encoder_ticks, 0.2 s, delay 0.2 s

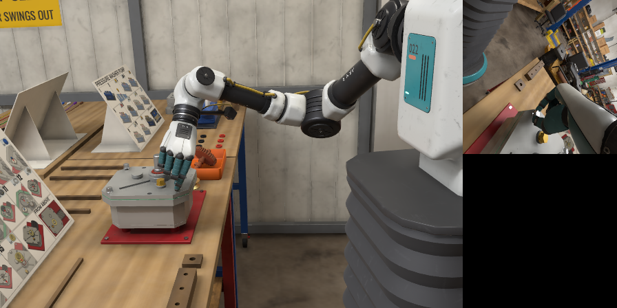R joints 15 47 102 82 -89 -77, 455 -351 1020, 29 -2 -96, 5 100 0, 0, tips 15 36 124, 16 59 125, 6 44 73, -10 41 65, -21 39 58. Torso joints 462. Base. Camera 421 696 1442, -8 -94 -32, -99 10 -4
2223,2580,3204,2983,1038,1168,0,15,36,124,16,59,125,6,44,73,-10,41,65,-21,39,58,462,0,0,2048

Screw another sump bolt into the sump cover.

2082,2575,3380,2679,1236,1670,0,17,53,118,18,43,119,6,44,69,-10,41,61,-21,40,55,462,0,0,2048
